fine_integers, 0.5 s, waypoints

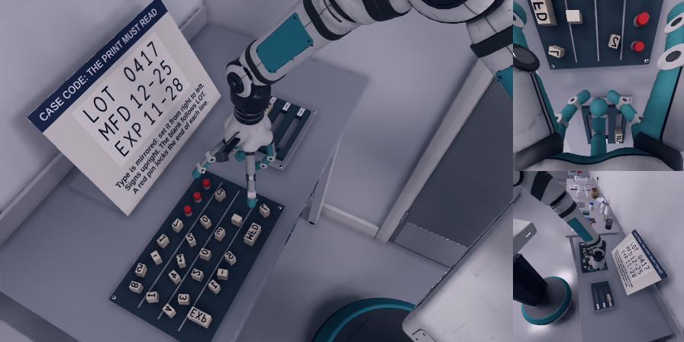R 605 115 77, -2 8 -100, 81 -59 -7, 92, tips 0 -119 127, 112 -36 129, 13 18 147, 13 -17 94, -21 -7 146. Base. Camera 194 454 849, 41 -37 -83, -66 -75 0
60502,11535,7715,-27285,-13843,-207,9209,0,-11858,12691,11175,-3635,12928,1344,1818,14658,1261,-1673,9367,-2122,-693,14639,0,0,0

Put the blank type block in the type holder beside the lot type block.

53756,20465,6119,-27162,-14066,-131,9220,0,-11871,12678,11157,-3669,12948,1339,1806,14661,1258,-1680,9420,-2149,-753,14639,-15,-7,1
